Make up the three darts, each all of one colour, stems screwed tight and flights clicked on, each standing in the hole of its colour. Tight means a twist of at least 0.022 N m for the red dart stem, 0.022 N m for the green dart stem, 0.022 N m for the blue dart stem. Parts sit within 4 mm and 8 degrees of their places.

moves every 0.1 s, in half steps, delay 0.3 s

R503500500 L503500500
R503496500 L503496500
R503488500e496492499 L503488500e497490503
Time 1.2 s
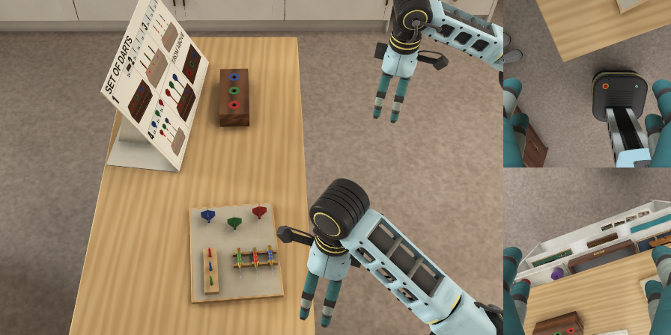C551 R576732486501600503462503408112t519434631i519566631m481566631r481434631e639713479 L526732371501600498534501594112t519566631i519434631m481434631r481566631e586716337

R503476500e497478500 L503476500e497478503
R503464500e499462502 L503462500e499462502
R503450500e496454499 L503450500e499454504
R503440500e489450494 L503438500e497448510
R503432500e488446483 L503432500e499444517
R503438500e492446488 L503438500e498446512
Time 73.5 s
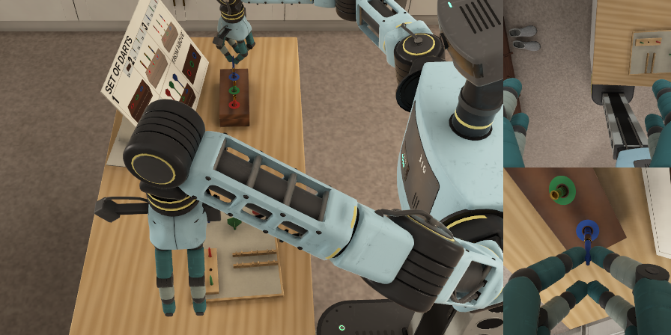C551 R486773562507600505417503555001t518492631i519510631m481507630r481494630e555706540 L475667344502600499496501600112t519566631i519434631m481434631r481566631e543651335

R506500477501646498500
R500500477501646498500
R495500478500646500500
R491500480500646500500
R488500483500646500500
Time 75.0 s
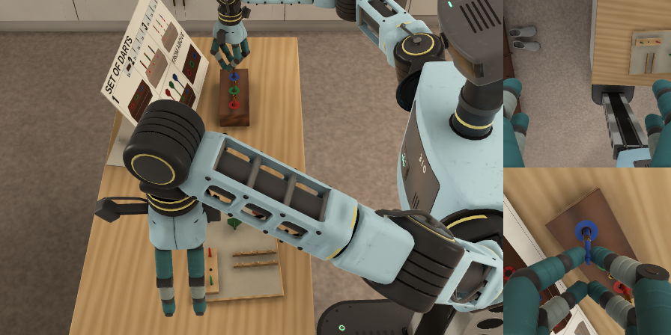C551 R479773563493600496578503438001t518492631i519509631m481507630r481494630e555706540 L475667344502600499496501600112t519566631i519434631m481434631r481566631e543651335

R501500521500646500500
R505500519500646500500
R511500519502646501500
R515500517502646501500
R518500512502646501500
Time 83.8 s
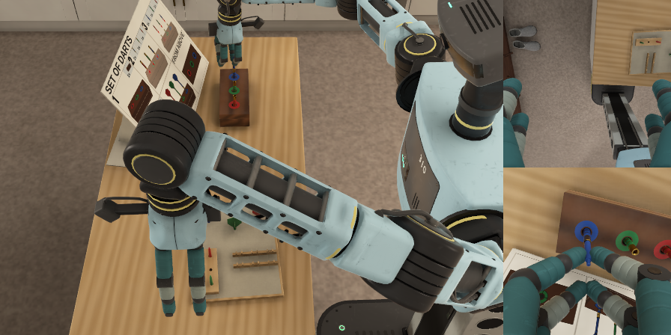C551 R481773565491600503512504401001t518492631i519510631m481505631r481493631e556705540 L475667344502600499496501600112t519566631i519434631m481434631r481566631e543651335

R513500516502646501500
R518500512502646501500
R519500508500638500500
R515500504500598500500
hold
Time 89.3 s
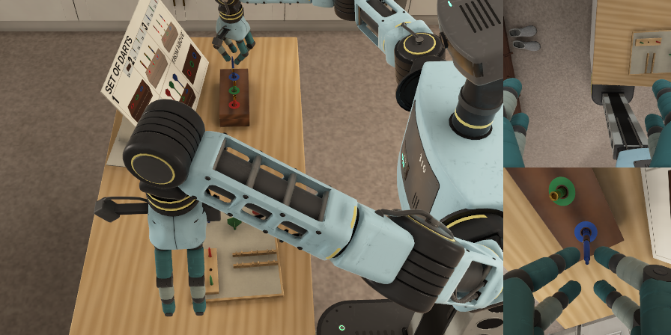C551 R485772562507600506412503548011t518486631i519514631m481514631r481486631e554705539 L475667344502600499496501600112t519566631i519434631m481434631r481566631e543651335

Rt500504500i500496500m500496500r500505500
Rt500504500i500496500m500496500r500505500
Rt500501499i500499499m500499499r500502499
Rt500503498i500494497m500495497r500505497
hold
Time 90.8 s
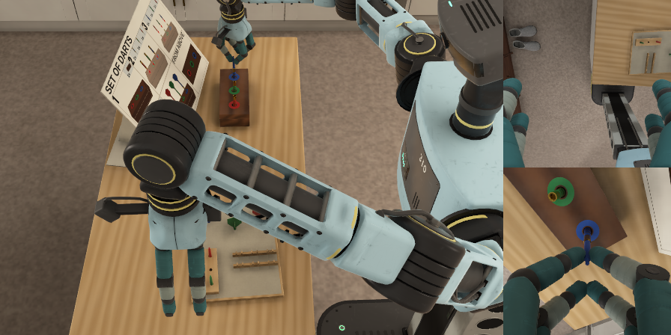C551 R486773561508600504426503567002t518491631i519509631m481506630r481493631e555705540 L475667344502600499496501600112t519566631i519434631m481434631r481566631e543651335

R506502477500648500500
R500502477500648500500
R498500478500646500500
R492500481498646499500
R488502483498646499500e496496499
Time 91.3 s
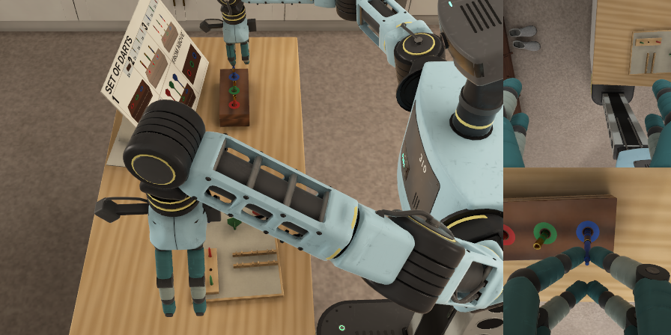C551 R483773559507600496514503599001t518491631i519509631m481506630r481493631e555706540 L475667344502600499496501600112t519566631i519434631m481434631r481566631e543651335

R486502486498648499500
R483500489500648500500
R481500495500648500500
R480502499499648502500
R481502505499648502500
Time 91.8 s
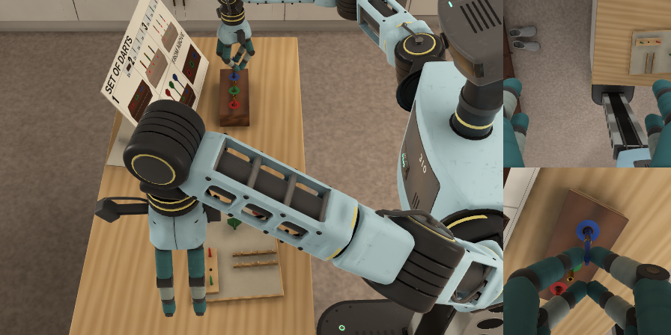C551 R480773560499600491594503533001t518491631i519509631m481506630r481493631e556705540 L475667344502600499496501600112t519566631i519434631m481434631r481566631e543651335

R484502510499648502500
R487502513500648500500
R489502517500648500500
R493502518499646502500
R497502520499646502500
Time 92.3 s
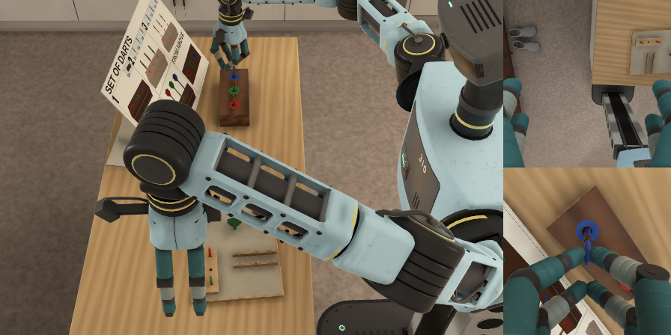C551 R479773563491600497572504430001t518491631i519509631m481506630r481493631e556706540 L475667344502600499496501600112t519566631i519434631m481434631r481566631e543651335

R502500520499648502500
R507500521500648500500e494494498
R511502519500648500500
R513502516502646501500
R518502512502648501500
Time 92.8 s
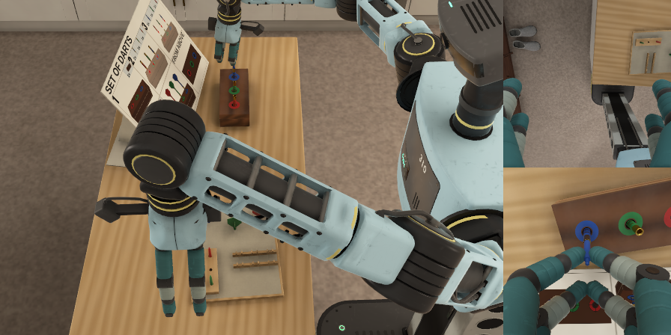C551 R482773565493600506470503405001t518491631i519509631m481506630r481493631e555706540 L475667344502600499496501600112t519566631i519434631m481434631r481566631e543651335

R519502508502640501500
R515502504500598500500
R509502502500552500500
hold
hold
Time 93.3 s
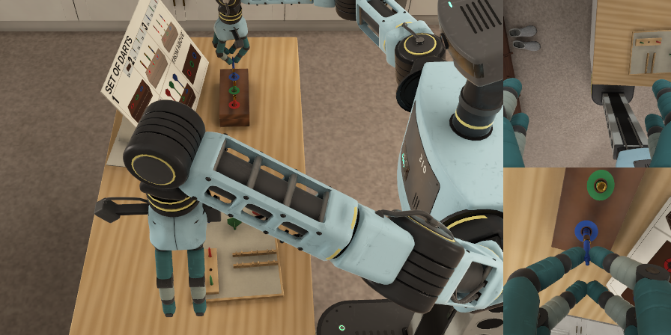C551 R485773564501600509402503480001t518491631i519509631m481506630r481493631e555705540 L475667344502600499496501600112t519566631i519434631m481434631r481566631e543651335

hold
Rt500503499i500496498m500496498r500504498
Rt500501499i500499499m500499499r500501499
Rt500499500i500501500m500501500r500499500
Rt500496500i500503500m500503500r500497500
Rt500495500i500504500m500505500r500495500
Rm500504500r500496500
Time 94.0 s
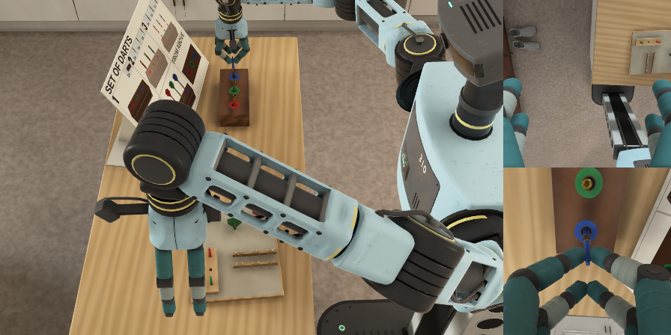C551 R485773564503600509400503494002t518491631i519510631m481507630r481493631e554705540 L475667344502600499496501600112t519566631i519434631m481434631r481566631e543651335

Ri500502500m500504500r500496500
Rm500503500
R501496496500492500500
R494494495500450500500
R488492493500404500500r500499500
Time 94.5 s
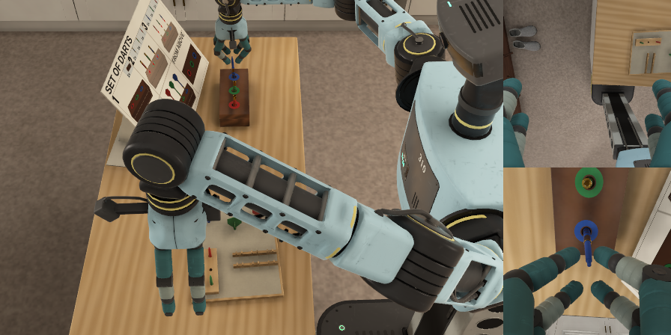C551 R485773564503600509400503494011t518486631i519514631m481512630r481487631e555705540 L475667344502600499496501600112t519566631i519434631m481434631r481566631e543651335

R483490489500370500500
R484490485500358500500
R487492482500356500500
R491496480502354501500
R496498479502354501500
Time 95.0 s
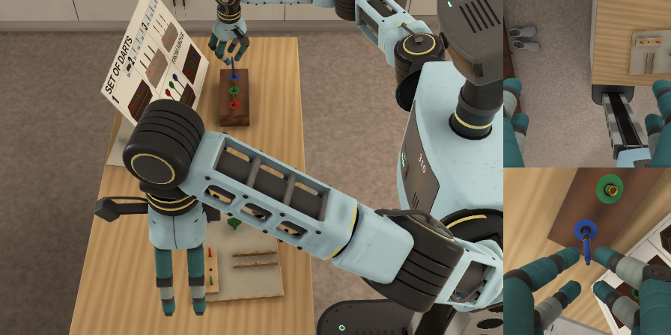C551 R483772565497600509425503433012t518486631i519514631m481513630r481486631e555705540 L475667344502600499496501600112t519566631i519434631m481434631r481566631e543651335

R502498478502354501500
R508498478500354500500e494496501
R510498478500354500500
R513498480500354500500
R518498484500354500500
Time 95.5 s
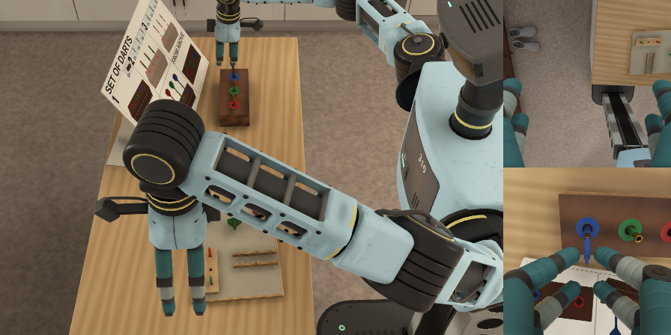C551 R480772565491600501525504403012t518486631i519514631m481513630r481486631e555706540 L475667344502600499496501600112t519566631i519434631m481434631r481566631e543651335

R522498489500354500500
R523496493500354500500
R524496496500354500500
R524498499500354500500
R522500505500356500500
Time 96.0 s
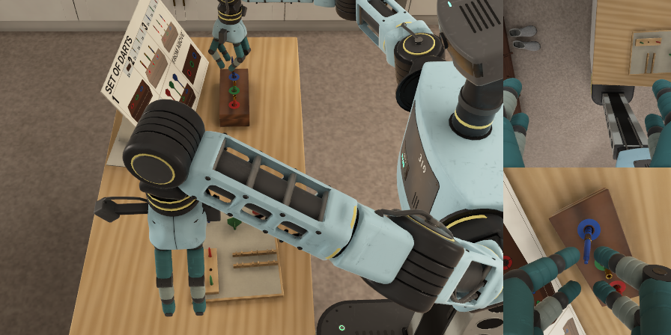C551 R478772562495600492598503478012t518486631i519514631m481513630r481486631e555705540 L475667344502600499496501600112t519566631i519434631m481434631r481566631e543651335

R521498509500356500500
R517498514502354501500
R513496516502354501500
R509498518502354501500e496496499
R505500519501354498500e493496497
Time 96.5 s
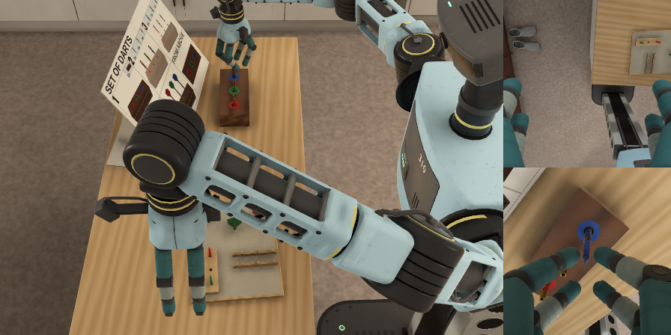C551 R481772559504600492564504577012t518486631i519514631m481513630r481486631e555706540 L475667344502600499496501600112t519566631i519434631m481434631r481566631e543651335

R501502518501354498500e493498497
R496502517501358498500e491496498
R494502513500382500500e494500498
R495500509500410500500
R496500505500448500500
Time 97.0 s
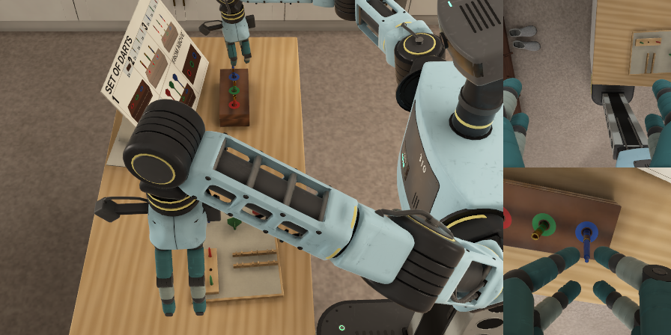C551 R484773560509600501461503592012t518486631i519514631m481513630r481486631e554705540 L475667344502600499496501600112t519566631i519434631m481434631r481566631e543651335

hold
R501498498
hold
hold
Rt500504500i500496500m500496500r500504500
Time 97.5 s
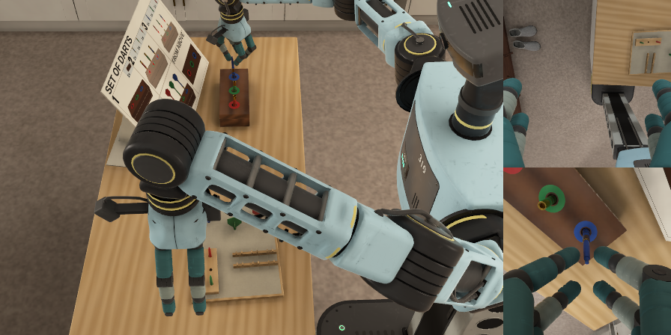C551 R485773561508600504428503569012t518486631i519514631m481513630r481486631e554705539 L475667344502600499496501600112t519566631i519434631m481434631r481566631e543651335

hold
Rt500504500i500496500r500504500
Rt500504500i500495500m500496500r500504500
Rt500504500r500504500
Rt500499500i500501500m500496500r500504500
Rm500496501r500504501
R504500498t500503499i500495498m500499499r500502499
R507500498t500506498i500491497m500495497r500505497
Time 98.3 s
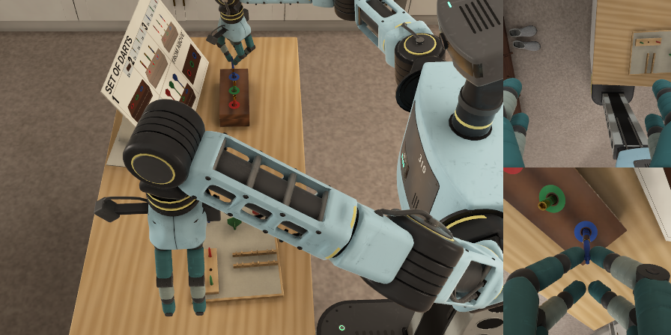C551 R485773561508600504428503569004t518490631i519510632m481507631r481493631e554705540 L475667344502600499496501600112t519566631i519434631m481434631r481566631e543651335

R507500498
R507502498500508500500
R508502493500546500500
R510502488500590500500
R509500482500624500500
R509500479500638500500
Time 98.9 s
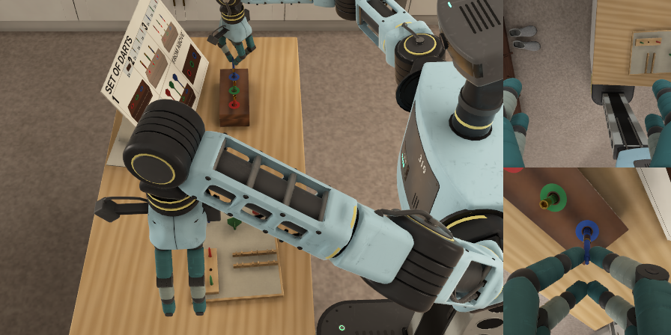C551 R486773561508600504430503571001t518491631i519509631m481506630r481494630e555705540 L475667344502600499496501600112t519566631i519434631m481434631r481566631e543651335

R505500478500640500500
R502500478500640500500
R498500478500640500500
R493500479500642500500
R488500483500642500500
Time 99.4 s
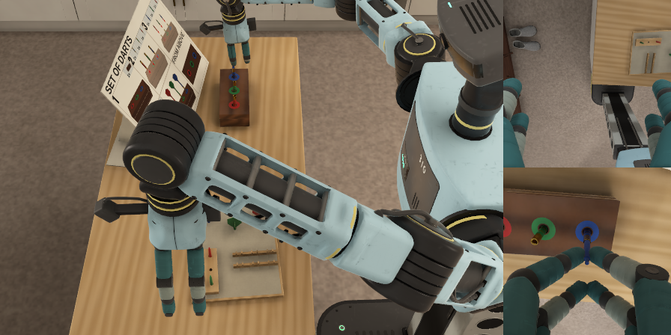C551 R483773559508600496513503599001t518491631i519509631m481506630r481494630e555706540 L475667344502600499496501600112t519566631i519434631m481434631r481566631e543651335

R486500486500642500500
R483500489499640502500e497498500
R481500492499640502500e494492501
R481500498499640502500e496496499
R480500502499640502500
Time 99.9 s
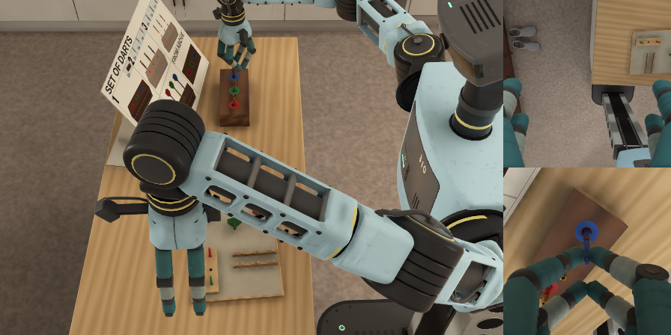C551 R480773560500600491593503537001t518491631i519509631m481506630r481494630e556706540 L475667344502600499496501600112t519566631i519434631m481434631r481566631e543651335

R482500506500640500500
R484500510500640500500
R489500514499640502500
R492500517499640502500
R496500517499640502500
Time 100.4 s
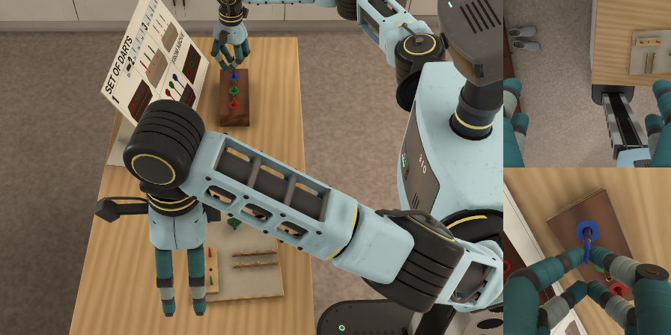C551 R479773563492600496578504437001t518491631i519509631m481506630r481494630e555705540 L475667344502600499496501600112t519566631i519434631m481434631r481566631e543651335

R501500518500638500500
R505500519500638500500
R508500519500640500500
R510500516500640500500
R514500514502640501500e493494499
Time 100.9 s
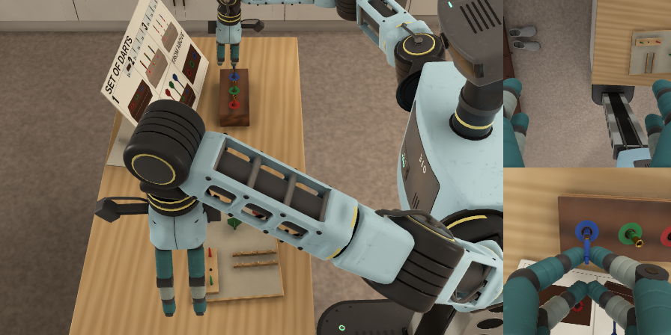C551 R481773565491600504495503400001t518491631i519509631m481506630r481494630e555706540 L475667344502600499496501600112t519566631i519434631m481434631r481566631e543651335

R518500509502640501500
R518500507502632501500
R513500503500594500500
hold
hold
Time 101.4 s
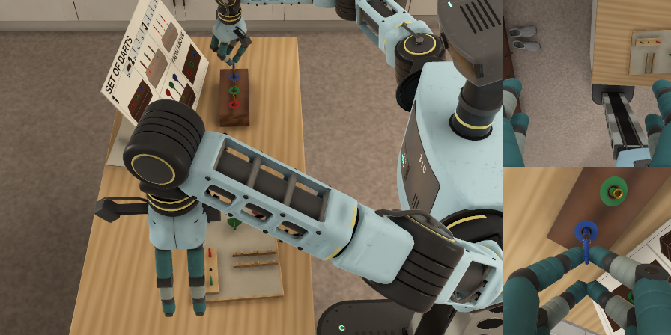C551 R484773565499600509411503455001t518492631i519509631m481506630r481494630e555705540 L475667344502600499496501600112t519566631i519434631m481434631r481566631e543651335

hold
hold
Rt500503499i500495498m500497499r500503499
Rt500501500i500498500m500499500r500501500
Rt500499500i500501500m500501500r500499500
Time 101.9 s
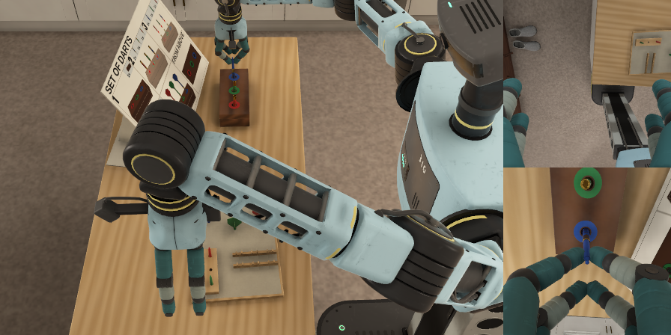C551 R485773564503600509400503495001t518492631i519509631m481506630r481494630e554705539 L475667344502600499496501600112t519566631i519434631m481434631r481566631e543651335

Rt500497500i500503500m500503500r500497500
Rt500496500i500504500m500504500r500496500
hold
Rm500504500r500496500
Rt500499500
R503498497500494500500m500503500
R497496495500456500500r500498500
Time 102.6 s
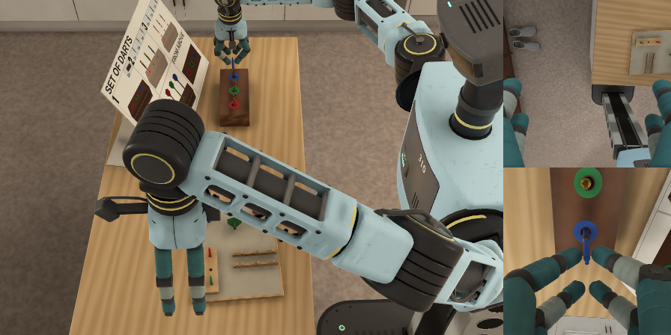C551 R485774564503600509400503494009t518488631i519512631m481510630r481490631e554705539 L475667344502600499496501600112t519566631i519434631m481434631r481566631e543651335

R491496492500412500500t501499500
R486494489500380500500
R487496484500368500500
R488500483502366501500
R492506481502368501500
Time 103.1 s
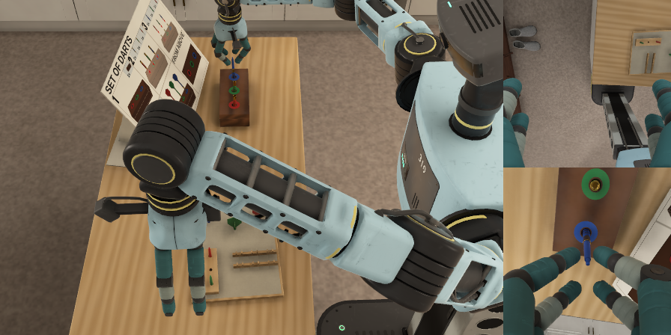C551 R484774564501600509404503472011t518486631i519513632m481514630r481486631e554705540 L475667344502600499496501600112t519566631i519434631m481434631r481566631e543651335

R495506483500390500500
R498504486500418500500
R499502492500452500500
hold
hold
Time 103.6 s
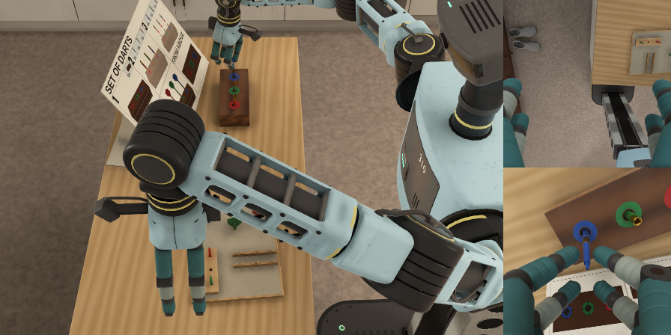C551 R481774565493600506468504405011t519486631i519513632m481514631r481486631e555706540 L475667344502600499496501600112t519566631i519434631m481434631r481566631e543651335

hold
hold
R504498498
hold
hold
R504496498
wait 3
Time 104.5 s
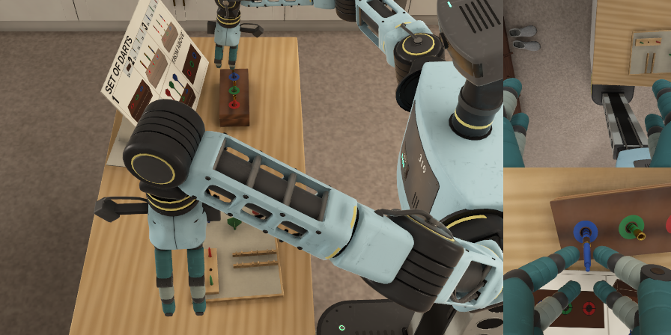C551 R481775565492600505488504401011t519486631i519513632m481514631r481486631e555706540 L475667344502600499496501600112t519566631i519434631m481434631r481566631e543651335

R501498498
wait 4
Rt500505500i500494499m500496500r500504500
hold
R501498498t500505500i500494500
Ri500498500m500496500r500504500
Rt499500500i500501500r500504501
R504500498m500496500r500504500
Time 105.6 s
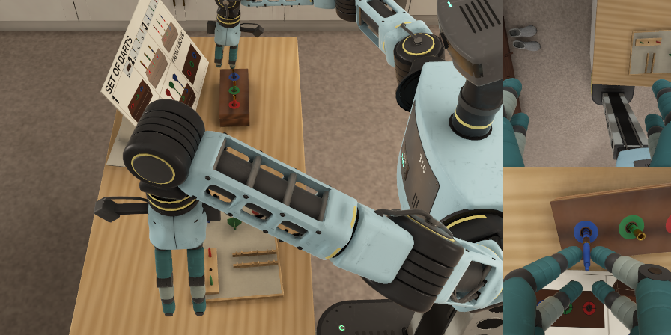C551 R481775565492600505488504401004t519489631i519509631m481511631r481489631e555706540 L475667344502600499496501600112t519566631i519434631m481434631r481566631e543651335

R506500499m500496500r500505500
Rt500502499i500498499m500500501r500501499
Rt500505498i500493497m500496498r500506497
Ri500492497m500495497r500506497
hold
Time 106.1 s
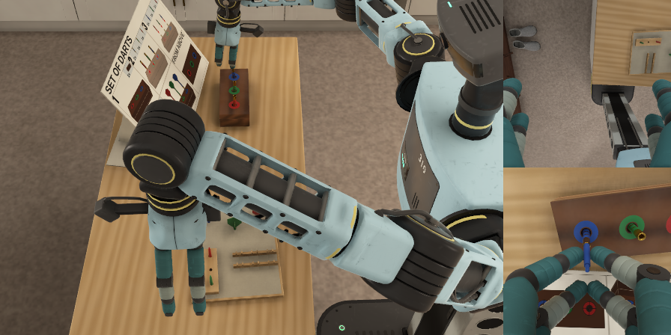C551 R481775565492600505488504401005t518490631i519511631m481507631r481493631e555706540 L475667344502600499496501600112t519566631i519434631m481434631r481566631e543651335

hold
Rt500502499i500497499m500498499r500503499
Rt500501500i500501500m500500501r500499500
Rt500498500i500502500m500502500r500498500
Rt500496500i500504500m500504500r500495500
Rt500495500i500504500m500504500
Rt500497500i500503500m500505500r500495500
Rr500496500
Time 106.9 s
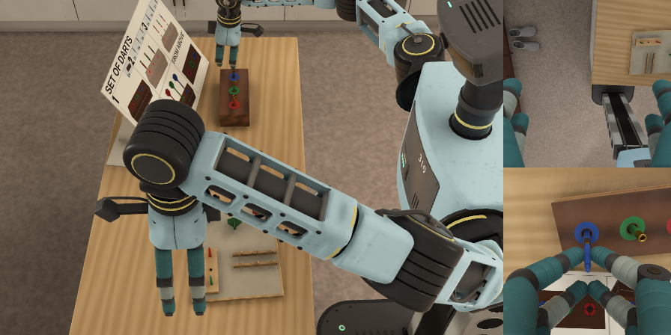C551 R481775565492600505488504401005t518490631i519511631m481508631r481492631e555706540 L475667344502600499496501600112t519566631i519434631m481434631r481566631e543651335

Rm500503500r500497500
hold
Rr500499500
hold
hold
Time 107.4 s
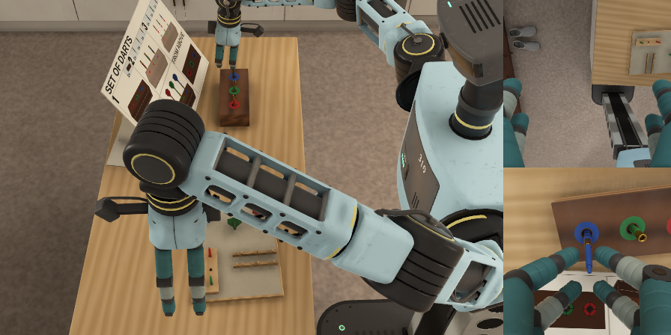C551 R481775565492600505488504401012t518486631i519514631m481514631r481486631e555706540 L475667344502600499496501600112t519566631i519434631m481434631r481566631e543651335

R500498497
hold
hold
R500496497
hold
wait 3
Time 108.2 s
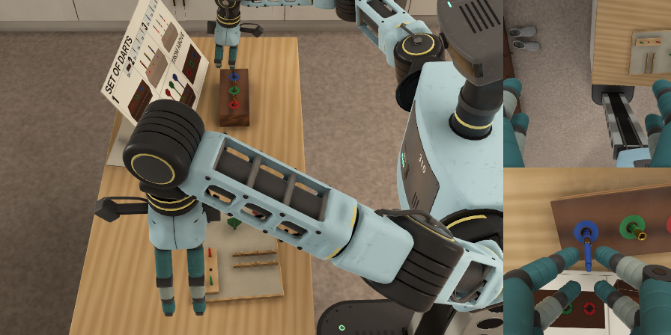C551 R481775565492600505488504401012t518486631i519514631m481514631r481486631e555706540 L475667344502600499496501600112t519566631i519434631m481434631r481566631e543651335

R504498498
hold
hold
R503498497
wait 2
Rt500505500i500495500m500495500r500504500
hold
Rt500505500i500495500m500495500r500504500
Rt500505500i500495500m500495500r500504500
Rt501500500i500499500m500495500r500504500
